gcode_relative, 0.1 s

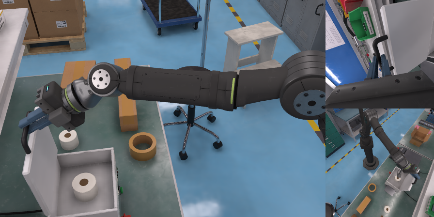R 767 386 1185, 62 63 -47, -34 -33 -88, 12. Camera 204 631 1722, 43 -60 -68, -81 -59 0

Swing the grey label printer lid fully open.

G91 G1 X0.0 Y0.0 Z0.0 A0.0 B0.0 C0.0 S27.8
